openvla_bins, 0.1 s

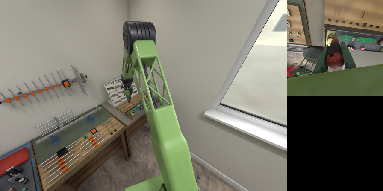R -150 47 993, 0 83 56, 32 -53 78, 32. Base. Camera 760, 0 -83 -56

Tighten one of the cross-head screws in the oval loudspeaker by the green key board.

128 128 128 128 125 126 1 128 128 128
